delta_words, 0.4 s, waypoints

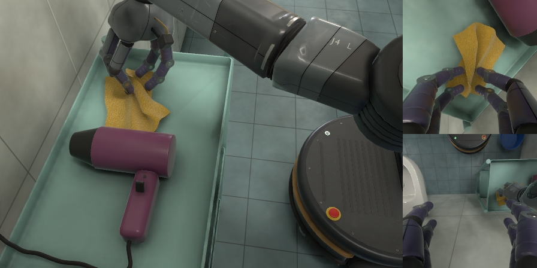R -86 256 729, 0 100 0, -15 0 -99, 151, tips 22 -87 176, 22 87 176, -22 87 176, -22 -87 176. L -139 514 518, -24 96 -14, -82 -27 -51, 24, tips 22 22 176, 22 -21 176, -22 -21 176, -22 21 176. Camera 1356, -1 81 59, 100 1 0

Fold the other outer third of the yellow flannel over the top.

R right 0 L right 2 down 1 away 1 tipnear 1 tipleft 1 open 4t500502500i500498500m500498500r500502500
